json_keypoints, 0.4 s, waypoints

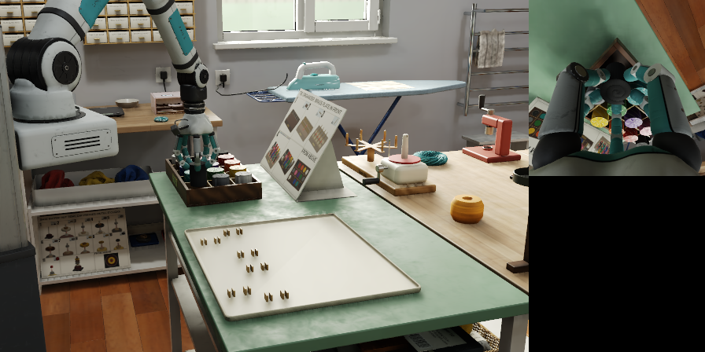R 529 210 915, 0 -1 -100, 45 89 -1, 45, tips 0 -30 147, 29 -10 146, 18 25 147, -18 24 147, -29 -10 146. Base. Camera -346 -1328 1396, 56 78 -28, 81 -59 -1
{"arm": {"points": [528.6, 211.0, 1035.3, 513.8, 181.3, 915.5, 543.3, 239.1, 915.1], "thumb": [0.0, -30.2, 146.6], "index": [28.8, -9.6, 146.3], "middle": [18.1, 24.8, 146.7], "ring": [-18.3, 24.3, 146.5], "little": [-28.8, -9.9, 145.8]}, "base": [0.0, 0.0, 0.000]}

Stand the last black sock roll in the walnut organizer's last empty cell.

{"arm": {"points": [528.7, 210.0, 1015.6, 517.5, 187.3, 895.7, 540.2, 231.8, 895.6], "thumb": [0.0, -18.5, 141.6], "index": [14.1, -5.0, 139.4], "middle": [7.4, 11.6, 139.7], "ring": [-8.2, 11.8, 139.4], "little": [-14.5, -4.9, 139.8]}, "base": [0.1, 0.3, 0.000]}
